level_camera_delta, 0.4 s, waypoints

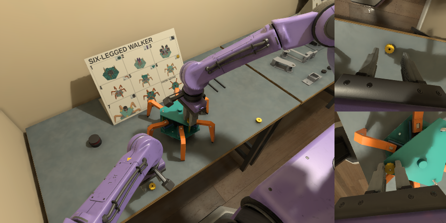R 73 609 474, 0 100 -1, -56 1 83, 23. L -68 689 272, 0 100 -1, -83 -1 -55, 50. Base. Camera 745, -1 77 64, 100 2 0

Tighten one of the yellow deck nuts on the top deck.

R500500501500461500514 L500500500 B500500500
